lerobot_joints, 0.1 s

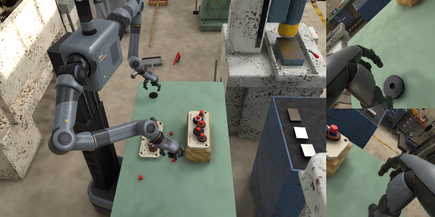R joints 19 69 -54 121 19 -52 65, 510 -222 208, 0 0 -100, 99 12 0, 43, tips 17 6 120, 27 87 121, 6 44 75, -13 40 67. L joints -15 89 -79 113 -60 -48 148, 172 358 65, 0 0 -100, -98 -20 0, 43, tips 17 -6 120, 27 -87 121, 6 -43 75, -13 -40 66. Torso joints 902. Base. Camera 815 -1018 1358, -28 66 -70, 94 34 -5
{"right_j1.pos": 18.6, "right_j2.pos": 68.7, "right_j3.pos": -53.7, "right_j4.pos": 121.2, "right_j5.pos": 19.3, "right_j6.pos": -52.1, "right_j7.pos": 64.6, "right_grip.pos": 44, "right_thumb_x.pos": 16.5, "right_thumb_y.pos": 6.1, "right_thumb_z.pos": 119.6, "right_index_x.pos": 27.3, "right_index_y.pos": 86.8, "right_index_z.pos": 121.1, "right_middle_x.pos": 5.6, "right_middle_y.pos": 43.8, "right_middle_z.pos": 74.8, "right_ring_x.pos": -13.1, "right_ring_y.pos": 40.3, "right_ring_z.pos": 66.5, "left_j1.pos": -14.6, "left_j2.pos": 88.7, "left_j3.pos": -79.4, "left_j4.pos": 113.1, "left_j5.pos": -59.6, "left_j6.pos": -48.1, "left_j7.pos": 148.2, "left_grip.pos": 45, "left_thumb_x.pos": 17.0, "left_thumb_y.pos": -5.8, "left_thumb_z.pos": 119.8, "left_index_x.pos": 27.3, "left_index_y.pos": -86.7, "left_index_z.pos": 121.0, "left_middle_x.pos": 5.6, "left_middle_y.pos": -43.5, "left_middle_z.pos": 75.0, "left_ring_x.pos": -13.1, "left_ring_y.pos": -40.4, "left_ring_z.pos": 66.4, "t1.pos": 902.0, "forward.pos": 0.0, "left.pos": 0.0, "turn_left.pos": 0.0}

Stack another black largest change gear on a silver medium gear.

{"right_j1.pos": 18.6, "right_j2.pos": 68.7, "right_j3.pos": -53.7, "right_j4.pos": 121.2, "right_j5.pos": 19.4, "right_j6.pos": -52.1, "right_j7.pos": 64.6, "right_grip.pos": 45, "right_thumb_x.pos": 16.1, "right_thumb_y.pos": 6.6, "right_thumb_z.pos": 119.8, "right_index_x.pos": 27.0, "right_index_y.pos": 86.4, "right_index_z.pos": 121.0, "right_middle_x.pos": 5.6, "right_middle_y.pos": 43.8, "right_middle_z.pos": 74.9, "right_ring_x.pos": -13.2, "right_ring_y.pos": 40.2, "right_ring_z.pos": 66.1, "left_j1.pos": -14.7, "left_j2.pos": 88.4, "left_j3.pos": -79.4, "left_j4.pos": 113.0, "left_j5.pos": -58.9, "left_j6.pos": -48.5, "left_j7.pos": 148.0, "left_grip.pos": 44, "left_thumb_x.pos": 17.1, "left_thumb_y.pos": -5.7, "left_thumb_z.pos": 119.8, "left_index_x.pos": 27.2, "left_index_y.pos": -86.5, "left_index_z.pos": 120.9, "left_middle_x.pos": 5.6, "left_middle_y.pos": -43.5, "left_middle_z.pos": 75.1, "left_ring_x.pos": -13.2, "left_ring_y.pos": -40.4, "left_ring_z.pos": 66.5, "t1.pos": 902.0, "forward.pos": 0.0, "left.pos": 0.0, "turn_left.pos": 0.0}
